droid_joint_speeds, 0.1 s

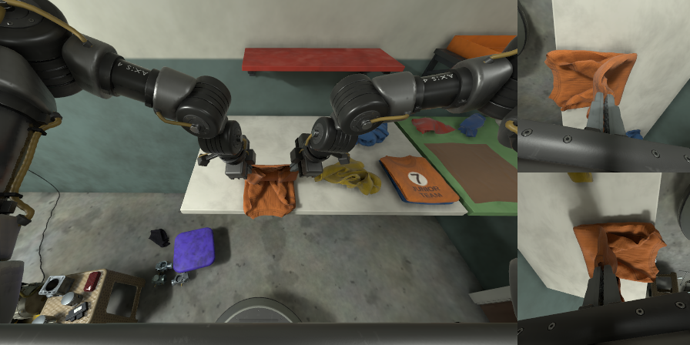R joints 108 26 -108 121 -61 -15 87, 529 -113 961, 39 22 -89, -91 -5 -41, 3. L joints 112 11 -114 115 -55 -13 96, 523 33 960, 38 -22 -90, 91 -5 40, 4. Torso joints 698. Base. Head 0 49. Camera 128 0 1392, 66 0 -75, 0 -100 0

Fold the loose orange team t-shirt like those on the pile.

[-0.18, -0.10, -0.14, 0.18, -0.02, -0.33, 0.10, 0.97, -0.12, -0.17, -0.23, 0.16, 0.09, -0.30, 0.15, 0.97, 0.006, 0.000, 0.000, 0.00, 0.00, 0.00]
